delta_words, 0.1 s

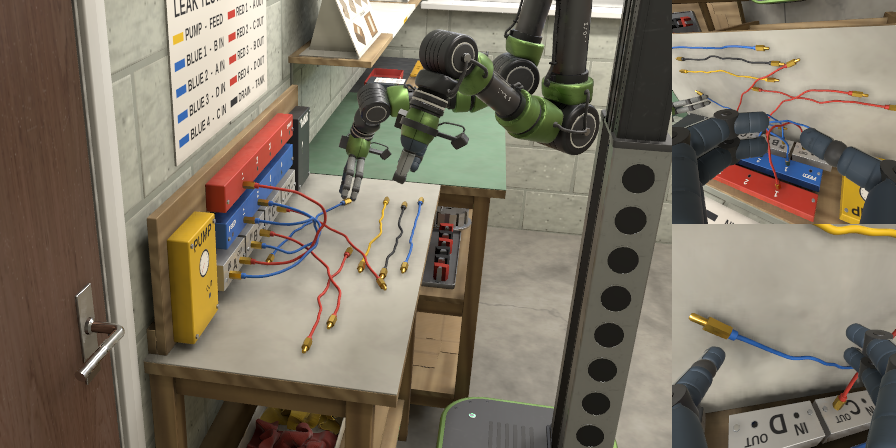R 41 696 1814, -23 93 -27, 11 -26 -96, 108, tips 0 -63 146, 12 62 147, -12 62 147. L 133 473 1320, -15 90 41, -35 34 -87, 24, tips 0 22 130, 12 -20 131, -12 -20 131. Base. Camera 1614, 1 40 92, 100 -2 0

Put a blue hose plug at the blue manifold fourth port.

R up 7 away 7 tipaway 1 cw 13 tipright 1 close 14t500507500i500494501m500494501 L right 0 open 1t500501500i500500499m500500500 B500500500
